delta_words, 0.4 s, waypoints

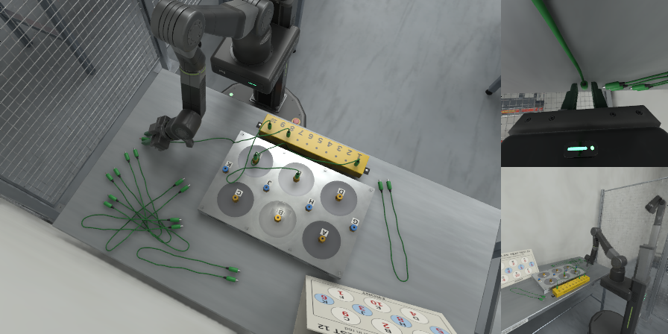R -377 1178 592, -75 65 12, -15 0 -99, 25. Base. Camera 1195, 0 93 38, 100 0 0

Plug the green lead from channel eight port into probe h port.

R right 0 close 25 B500500500
